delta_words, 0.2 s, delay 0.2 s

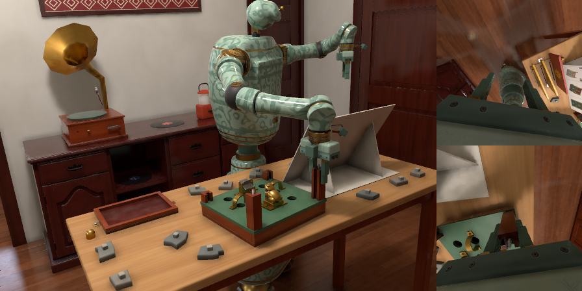R 280 438 1055, 0 100 0, 59 0 -81, 29. L 614 233 1841, 0 100 0, -17 0 -99, 62. Base. Camera 555, -2 29 96, 100 6 0

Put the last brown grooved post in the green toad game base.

R left 1 down 1 open 17 L right 0 B500500500
